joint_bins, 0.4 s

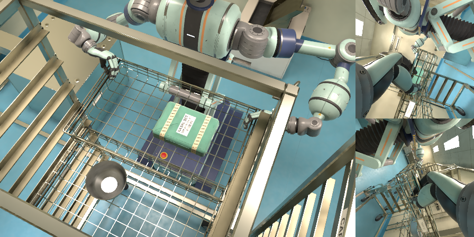R joints -21 38 41 135 -63 88 92, 305 -280 966, 51 44 -74, -26 90 36, 0, tips 15 40 123, 20 55 123, 3 53 125, -13 55 122. L joints 97 113 -112 121 -21 67 46, 304 339 974, 48 -57 -67, 33 82 -46, 30, tips 15 -26 125, 21 -72 125, 4 -69 125, -13 -69 121. Torso joints 371. Camera 938 327 2044, -45 -21 -87, -42 91 0

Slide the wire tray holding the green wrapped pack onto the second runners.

128 128 128 128 128 128 128 0 128 128 128 128 128 128 128 128 128 128 128 128 128 128 128 129 128 127 128 44 128 124 128 128 132 128 128 133 128 128 132 128 128
